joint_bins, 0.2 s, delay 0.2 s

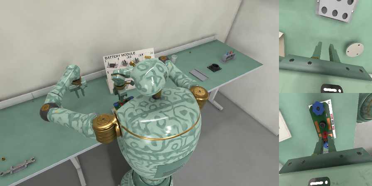R joints 103 0 -97 92 -116 100 -36, 402 73 124, 0 0 -100, -99 -13 0, 15. L joints 87 51 -73 90 125 -122 -94, 531 321 141, 0 0 -100, -12 99 0, 25. Torso joints 314. Base. Camera -353 273 966, 65 -29 -71, -39 -92 2

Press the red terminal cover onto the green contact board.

125 128 126 127 126 125 129 15 128 128 128 127 128 128 128 58 128 128 128 128
